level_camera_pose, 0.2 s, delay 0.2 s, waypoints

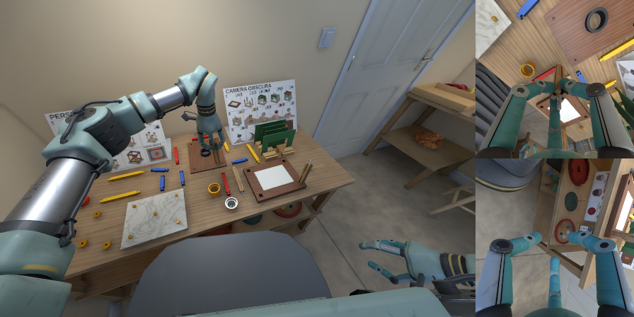R 413 561 131, -47 79 39, 1 -43 90, 49, tips 0 -33 147, 28 16 147, -28 17 147. L -102 419 469, 0 100 0, -22 0 97, 12, tips 0 17 146, 6 -4 142, -15 -9 146. Base. Head -6 46. Camera 604, 0 72 69, 100 0 0
R603640283453579539501457590049t500500500i500500500m500500500 L474605367500600500478500597012t500500500i500500500m500500500 B500500500 E500500

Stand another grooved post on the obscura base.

R603640283453579539502457590050 L474605367500600500478500597000t499487494i495501498m513515490 B499438486
